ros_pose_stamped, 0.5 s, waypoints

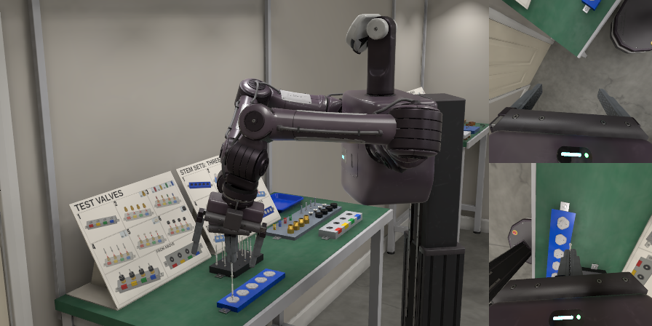R 458 36 913, 0 -1 -100, 92 -39 0, 1. L 500 385 1060, 23 -14 -96, -96 12 -25, 110. Base. Camera 571 1554 1519, -10 -97 -22, -99 10 -2
right_pose: {position: {x: 0.4583, y: 0.0362, z: 0.9126}, orientation: {x: 0.833, y: 0.553, z: -0.004, w: 0.003}}
right_gripper: {position: 0.0006}
left_pose: {position: {x: 0.4997, y: 0.3847, z: 1.0604}, orientation: {x: -0.649, y: 0.748, z: -0.131, w: 0.040}}
left_gripper: {position: 0.1100}
base: {forward: 0.0000, left: 0.0000, turn_left: 0.000}

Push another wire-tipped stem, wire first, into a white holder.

right_pose: {position: {x: 0.4672, y: 0.0781, z: 0.8933}, orientation: {x: 0.833, y: 0.553, z: -0.002, w: 0.002}}
right_gripper: {position: 0.0000}
left_pose: {position: {x: 0.4998, y: 0.3844, z: 1.0604}, orientation: {x: -0.649, y: 0.748, z: -0.130, w: 0.040}}
base: {forward: -0.0001, left: 0.0000, turn_left: 0.000}
